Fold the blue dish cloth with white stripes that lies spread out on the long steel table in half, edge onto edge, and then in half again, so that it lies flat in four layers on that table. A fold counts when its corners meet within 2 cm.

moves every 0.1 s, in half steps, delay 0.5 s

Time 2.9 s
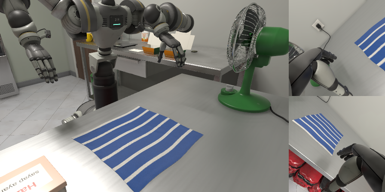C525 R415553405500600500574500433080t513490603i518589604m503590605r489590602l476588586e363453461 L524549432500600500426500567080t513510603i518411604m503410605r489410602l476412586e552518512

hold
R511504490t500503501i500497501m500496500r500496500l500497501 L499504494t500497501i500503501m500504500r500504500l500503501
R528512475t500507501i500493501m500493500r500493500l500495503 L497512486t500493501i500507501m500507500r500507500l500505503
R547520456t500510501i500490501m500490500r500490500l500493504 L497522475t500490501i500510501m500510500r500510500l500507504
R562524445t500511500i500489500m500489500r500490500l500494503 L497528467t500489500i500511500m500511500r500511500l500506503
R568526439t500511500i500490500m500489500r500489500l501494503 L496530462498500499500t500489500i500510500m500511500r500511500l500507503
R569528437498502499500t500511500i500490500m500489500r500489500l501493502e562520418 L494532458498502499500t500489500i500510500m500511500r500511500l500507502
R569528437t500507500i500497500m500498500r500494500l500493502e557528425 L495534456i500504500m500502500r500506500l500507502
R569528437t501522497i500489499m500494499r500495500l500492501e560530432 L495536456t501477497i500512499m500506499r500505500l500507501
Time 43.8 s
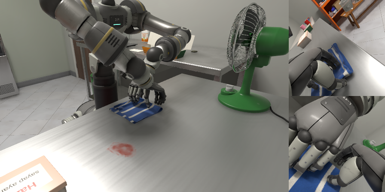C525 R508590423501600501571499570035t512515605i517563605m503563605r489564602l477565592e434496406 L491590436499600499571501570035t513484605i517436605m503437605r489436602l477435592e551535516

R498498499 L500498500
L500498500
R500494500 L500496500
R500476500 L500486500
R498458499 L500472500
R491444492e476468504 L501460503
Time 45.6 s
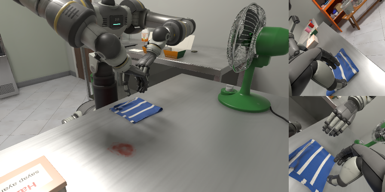C525 R486567401501600501571498570035t512515605i517563605m503563605r489564602l477565592e406486408 L500567445499600499571501570035t513484605i517436605m503437605r489436602l477435592e560521527

hold
hold
L500500500
hold
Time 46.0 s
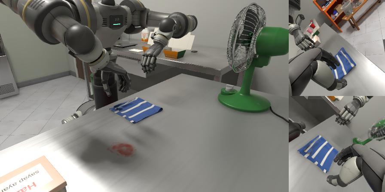C525 R473561389501600501571498570035t512515605i517563605m503563605r489564602l477565592e398488409 L506560451499600499571501570035t513484605i517436605m503437605r489436602l477435592e563519534

hold
R502506508500508500500
R503512518500518500500
R503516525500526500500
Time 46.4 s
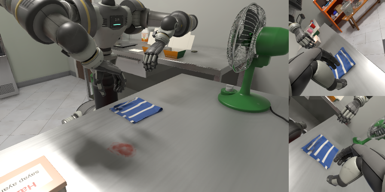C525 R472560387501600501571499570035t512515605i517563605m503563605r489564602l477565592e398488409 L507560452499600499571501570035t513484605i517436605m503437605r489436602l477435592e563519535

R505518529499530502500
R506520532499532502500
R504522534500534500500
R504522534500534500500
R507522533500534500500
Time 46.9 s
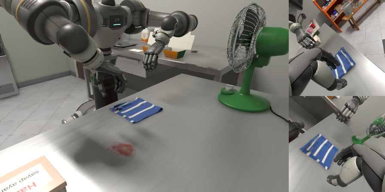C525 R473562390501600501577499563035t512515605i517563605m503563605r489564602l477565592e395488410 L507560452499600499571501570035t513484605i517436605m503437605r489436602l477435592e563519535

R507520533500534500500
R504520534499534502500
R504522534499534502500
R506522532500534500500
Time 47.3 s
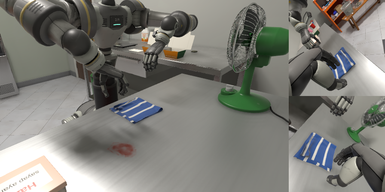C525 R474567397500600500591499542035t512515605i517563605m503563605r489564602l477565592e391485412 L507560452499600499571501570035t513484605i517436605m503437605r489436602l477435592e563519535

R506522532502534501500
R506520532502534501500
R506520532500532500500
R506522532499532502500
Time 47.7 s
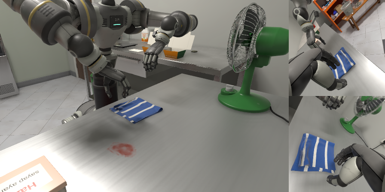C525 R475571404500600500598500518035t512515605i517563605m503563605r489564602l477565592e396476414 L507560452499600499571501570035t513484605i517436605m503437605r489436602l477435592e563519535

R504524527499532502500
R503526521500528500500e547504497
R502538515500516500500e518532479
R502548508e502552471
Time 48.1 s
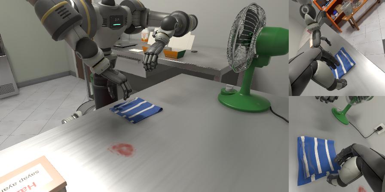C525 R476576411499600501600501492035t512515605i517563605m503563605r489564602l477565592e410468416 L507560452499600499571501570035t513484605i517436605m503437605r489436602l477435592e563519535

R501546503e492556471
R500536500e488546478
R500530500e487536482
R499524502e491530487
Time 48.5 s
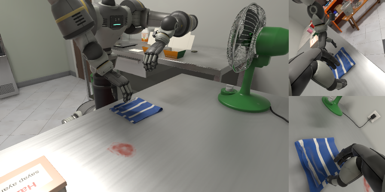C525 R477581417499600501596501471035t512515605i517563605m503563605r489564602l477565592e421469415 L507560452499600499571501570035t513484605i517436605m503437605r489436602l477435592e563518535

hold
R497508501
R500508500
Rt501500500
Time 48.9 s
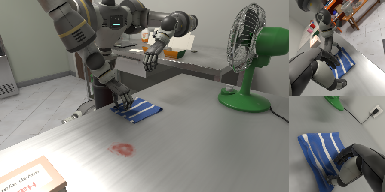C525 R477590417498600501595502470035t512515605i517563605m503563605r489564602l477565592e420479410 L507560452499600499571501570035t513484605i517436605m503437605r489436602l477435592e563518535

Rt501499500i501503500m500502501r500502500l500502500
R494506501t501495500i501507500m500507501r500505500l500505500
R492506502500500500500t501490500i501512500m500512501r500509500l500508500
R492506502t501488500i501513500m500513500
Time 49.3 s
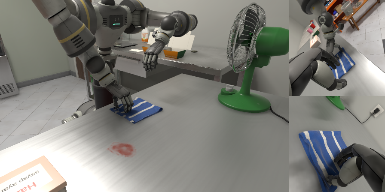C525 R477592418499600500595501470035t512515604i517563605m503563605r489564602l477565592e419480409 L507560452499600499571501570035t513484605i517436605m503437605r489436602l477435592e563518535

R492506502t501489500i500511500m500512500
R492506502t500490500i500508500l500501500
R492506502500500500500t500490500
Ri500503500
Rt500491499i500501500m499503501
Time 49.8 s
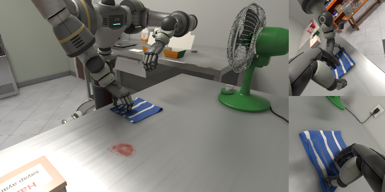C525 R476592418499600500595501470044t513512604i518569605m504568605r489570602l477572592e418480409 L507560452499600499571501570035t513484605i517436605m503437605r489436602l477435592e563518535

R496506502t500506500i500497501m500499501r500498500l500498500
Rt501522497i499489500m500494500
Rt503536491i499481499m500490499l500499500
Rt504539487i499478497m500488498r500499500
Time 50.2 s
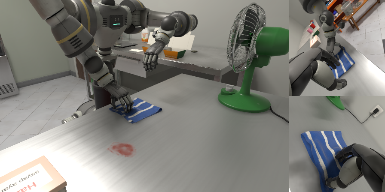C525 R475592418500600500595500470056t513507605i518577605m504576605r489573602l477574592e417481409 L507560452499600499571501570035t513484605i517436605m503437605r489436602l477435592e563518535

Rt502523492i500482497m500489499r500495500l500496500
Rt500503500i500490498m500491499r500492500l500492500
Rt498491506i500497500m500494501r500490500l500490500
Rt498490506i500498501r500489500l500490500
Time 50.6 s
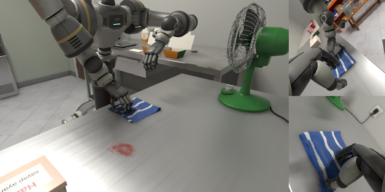C525 R475592418500600500595500470034t513524603i517570606m503571605r489571602l477572592e416481409 L507560452499600499571501570035t513484605i517436605m503437605r489436602l477435592e563518535

Rt499492504i500500501l500492500
Rr500494500l500494500
Rt500496501r500496500l500496500
Rt500496502
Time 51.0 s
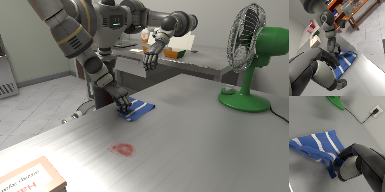C525 R475592418500600500595500470004t515542597i517557604m503560603r489565602l477566592e416481409 L507560452499600499571501570035t513484605i517436605m503437605r489436602l477435592e563518535

Rt500495502i501502501m500500501
hold
hold
Rr500499500l500499500
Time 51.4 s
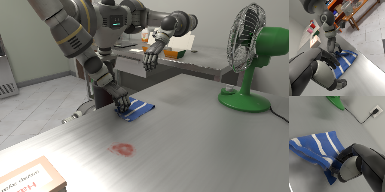C525 R475592418500600500595500470011t513533602i517556604m503558604r489556602l477557592e416481409 L507560452499600499571501570035t513484605i517436605m503437605r489436602l477435592e563518535

Rt499497501
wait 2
R497504501
R497502501
hold
R500502500m500499500
hold
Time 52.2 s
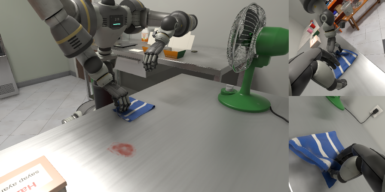C525 R475592418500600500595500470017t513528604i518557605m503558605r489553602l477554592e416481409 L507560452499600499571501570035t513484605i517436605m503437605r489436602l477435592e563518535

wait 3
R499496502
R499492502
R500494500r500499500
hold
hold
R500500500
hold
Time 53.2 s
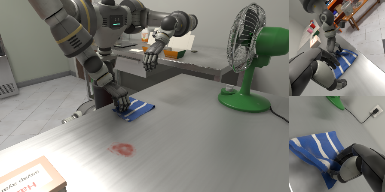C525 R475591418500600500595500470017t512527604i518557605m503557605r489553602l477554592e416480409 L507560452499600499571501570035t513484605i517436605m503437605r489436602l477435592e563518535

Rt500498500i500501500m500501500r500502500l500501500
R500500500t500493500i500504500m500504500r500507500l500506500
Rt500488500i500507500m500508500r500510500l500511500
Rt500488500i500507500r500511500l500511500
Rm500505500r500508500l500508500
hold
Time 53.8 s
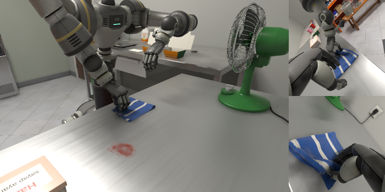C525 R475591418499600500595500470018t512527604i518558605m503557605r489552602l477554592e416479409 L507560452499600499571501570035t513484605i517436605m503437605r489436602l477435592e563518535

R500500500
hold
R500498500
R500496500
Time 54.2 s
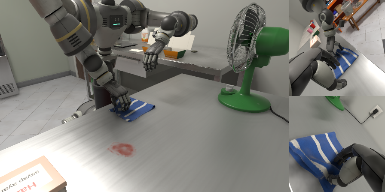C525 R475591418499600500595501470038t512514604i518565605m503565605r489565602l477567592e416479409 L507560452499600499571501570035t513484605i517436605m503437605r489436602l477435592e563518535

R500494500
R500490500
R500482500
R500474500
R500466500
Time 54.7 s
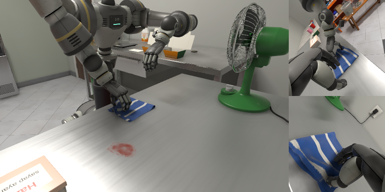C525 R475590418499600500595501470040t512513604i518566605m503565605r489566602l477567592e416479410 L507560452499600499571501570035t513484605i517436605m503437605r489436602l477435592e563518535

R500462500
R500464500e480470516
R500472500e482476513
R500484500e495486508
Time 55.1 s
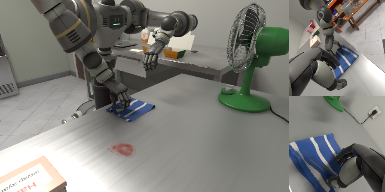C525 R475587418500600500595500470040t512513604i518566605m503565605r489566602l477567592e415475411 L507560452499600499571501570035t513484605i517436605m503437605r489436602l477435592e563518535

R500492500
hold
hold
hold
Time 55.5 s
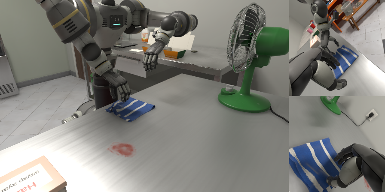C525 R475579418499600500595501470040t512513604i518566605m503565605r489566602l477567592e412469415 L507560452499600499571501570035t513484605i517436605m503437605r489436602l477435592e563519535

hold
hold
R502500501
hold
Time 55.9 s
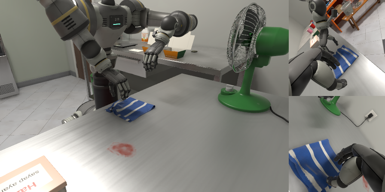C525 R475578418499600500595501470040t512513604i518566605m503565605r489566602l477567592e412468415 L507560452499600499571501570035t513484605i517436605m503437605r489436602l477435592e563518535

hold
R499498494
R494492472
R487488446
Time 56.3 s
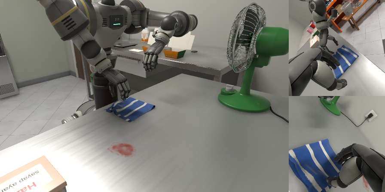C525 R475578418499600500595501470040t512513604i518566605m503565605r489566602l477567592e412468415 L507560452499600499571501570035t513484605i517436605m503437605r489436602l477435592e563518535

R482482424
R479480411
R479478406
R480480409
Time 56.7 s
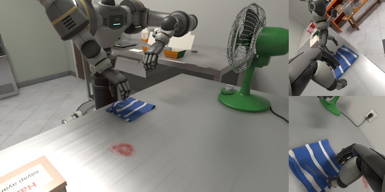C525 R474577414499600500595501470040t512513604i518566605m503565605r489566602l477567592e411468415 L507560452499600499571501570035t513484605i517436605m503437605r489436602l477435592e563518535

R484484425
R489488448
R494492472
hold
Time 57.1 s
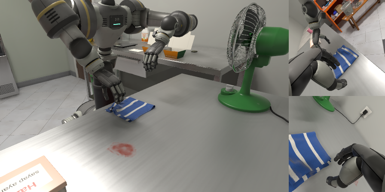C525 R470573398500600500595500470040t512513604i518566605m503565605r489566602l477567592e403468417 L507560452499600499571501570035t513484605i517436605m503437605r489436602l477435592e563518535

R500500500
hold
hold
hold
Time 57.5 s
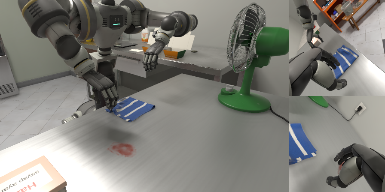C525 R468571386499600500595501470040t512513604i518566605m503565605r489566602l477567592e400469417 L507560452499600499571501570035t513484605i517436605m503437605r489436602l477435592e563518535

R503504502500490500500 L488506490
R506508506499480502500 L471512479499500502500
R507512507501474503500 L455518466499498502500e485506457
R509512508501468503500 L449522460497498501500e480506447
R511512509499466502500 L443522456496498502500e475510443
R511512509499466502500e495532485 L441524455
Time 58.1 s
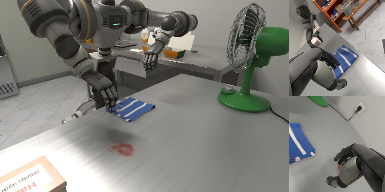C525 R468571386499600500596501473040t512513604i518566605m503565605r489566602l477567592e400469416 L506560451499600499571501570035t513484605i517436605m503437605r489436602l477435592e563519534

R510512511501464503500e497530486 L441524455496498502500
R508514510501464503500e506524487 L438526456496498502500
R511514509499464502500e511524486 L441526455498498503500
R512512510499466502500e512522489 L442524453e479512470
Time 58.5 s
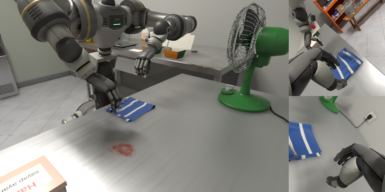C525 R470573388498600499600502495040t512513604i518566605m503565605r489566602l477567592e400474414 L495565443497600498570503571035t513484605i517436605m503437605r489436602l477435592e558521523

R510512511499466502500 L438524456496498502500e453518451
R510512511499464502500 L438524456
R511514509501466503500 L448528459
R512514508500466504500 L462530464499498502500
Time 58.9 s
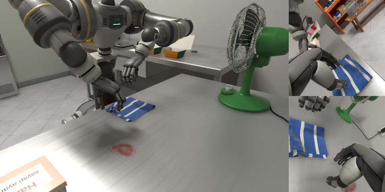C525 R472576390496600498597504522040t512513604i518566605m503565605r489566602l477567592e401480411 L482570433496600496569506572035t513484605i517436605m503437605r489436602l477435592e550524510

R511514509498464503500 L469532471e465534477
R510514511499466502500 L473534476e465544485
R506516509501470503500 L480538480e470540491
R506520506501474503500 L490538486
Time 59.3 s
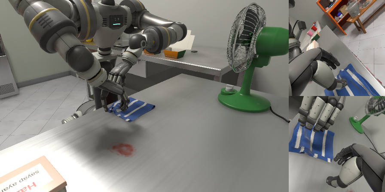C525 R474579392495600496588506547040t512513604i518566605m503565605r489566602l477567592e405484409 L469576423495600495569508572035t513484605i517436605m503437605r489436602l477435592e540529500

R507532504 L496536495
R503542502500496500500 L498530499
R502540501 L498526499
R500530500 L501520498e494520506
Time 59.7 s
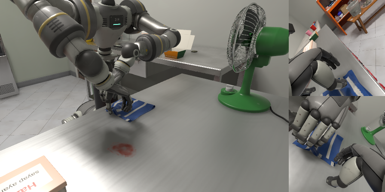C525 R476582394494600494573508567040t512513604i518566605m503565605r489566602l477567592e411487407 L463583418494600494568508573035t513484605i517436605m503437605r489436602l477435592e532536496

R500516500 L500512500e496516507
hold
hold
hold
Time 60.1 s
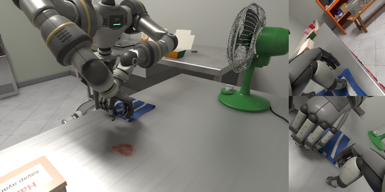C525 R477590394494600494569509572040t512513604i518566605m503565605r489566602l477567592e415492405 L463590417494600494568508573035t513484605i517436605m503437605r489436602l477435592e530540496

Lt500501500
Ri499501500 L500500500
hold
L500502500
